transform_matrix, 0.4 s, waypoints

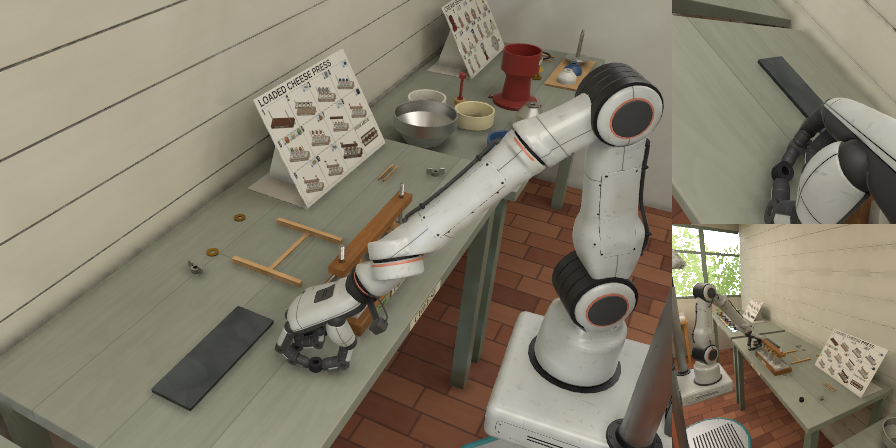R 500 233 839, 1 1 -100, 96 27 1, 8, tips 25 45 154, 25 85 156, 9 62 91, -14 59 81, -31 59 73. Camera 95 1032 1772, 34 -75 -56, -91 -41 0
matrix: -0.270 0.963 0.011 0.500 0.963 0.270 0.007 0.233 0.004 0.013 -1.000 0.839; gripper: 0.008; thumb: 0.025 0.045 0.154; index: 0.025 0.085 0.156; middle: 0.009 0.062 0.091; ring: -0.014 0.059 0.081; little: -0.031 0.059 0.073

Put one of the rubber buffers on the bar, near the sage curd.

matrix: -0.270 0.963 0.012 0.502 0.963 0.270 0.007 0.221 0.004 0.013 -1.000 0.904; gripper: 0.000; thumb: 0.026 0.050 0.152; index: 0.026 0.080 0.154; middle: 0.009 0.064 0.090; ring: -0.014 0.062 0.079; little: -0.031 0.059 0.072
